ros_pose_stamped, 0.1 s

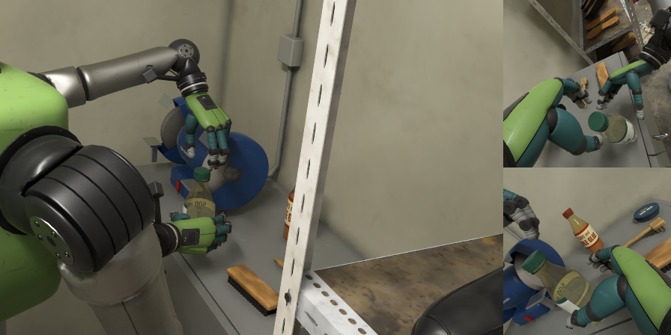R 610 93 101, 74 62 -26, 64 -77 0, 93, tips 15 -7 124, 21 100 125, 4 101 125, -12 101 122, -28 101 104. L 644 125 220, 0 0 -100, 12 99 0, 54, tips 15 -12 124, 23 -81 125, 6 -82 125, -10 -40 66, -21 -39 60. Camera -344 -695 762, 75 53 -40, 61 -79 11
right_pose: {position: {x: 0.6102, y: 0.0930, z: 0.1010}, orientation: {x: -0.744, y: -0.272, z: -0.574, w: 0.207}}
right_gripper: {position: 0.0926}
right_thumb: {thumb_x: 0.0151, thumb_y: -0.0070, thumb_z: 0.1243}
right_index: {index_x: 0.0210, index_y: 0.1000, index_z: 0.1255}
right_middle: {middle_x: 0.0040, middle_y: 0.1011, middle_z: 0.1253}
right_ring: {ring_x: -0.0124, ring_y: 0.1006, ring_z: 0.1216}
right_little: {little_x: -0.0281, little_y: 0.1007, little_z: 0.1043}
left_pose: {position: {x: 0.6438, y: 0.1252, z: 0.2195}, orientation: {x: -0.062, y: -0.998, z: -0.001, w: 0.000}}
left_gripper: {position: 0.0543}
left_thumb: {thumb_x: 0.0151, thumb_y: -0.0123, thumb_z: 0.1244}
left_index: {index_x: 0.0235, index_y: -0.0814, index_z: 0.1253}
left_middle: {middle_x: 0.0058, middle_y: -0.0817, middle_z: 0.1254}
left_ring: {ring_x: -0.0097, ring_y: -0.0402, ring_z: 0.0663}
left_little: {little_x: -0.0212, little_y: -0.0392, little_z: 0.0598}

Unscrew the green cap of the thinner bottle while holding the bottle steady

right_pose: {position: {x: 0.6317, y: 0.1110, z: 0.0970}, orientation: {x: -0.745, y: -0.272, z: -0.573, w: 0.207}}
right_gripper: {position: 0.0863}
right_thumb: {thumb_x: 0.0151, thumb_y: -0.0040, thumb_z: 0.1243}
right_index: {index_x: 0.0210, index_y: 0.0980, index_z: 0.1255}
right_middle: {middle_x: 0.0040, middle_y: 0.0991, middle_z: 0.1253}
right_ring: {ring_x: -0.0125, ring_y: 0.0986, ring_z: 0.1217}
right_little: {little_x: -0.0281, little_y: 0.0992, little_z: 0.1055}
left_pose: {position: {x: 0.6451, y: 0.1237, z: 0.2035}, orientation: {x: -0.061, y: -0.998, z: -0.001, w: 0.000}}
left_gripper: {position: 0.0540}
left_thumb: {thumb_x: 0.0151, thumb_y: -0.0121, thumb_z: 0.1243}
left_index: {index_x: 0.0235, index_y: -0.0816, index_z: 0.1253}
left_middle: {middle_x: 0.0058, middle_y: -0.0817, middle_z: 0.1253}
left_ring: {ring_x: -0.0098, ring_y: -0.0402, ring_z: 0.0663}
left_little: {little_x: -0.0205, little_y: -0.0387, little_z: 0.0599}
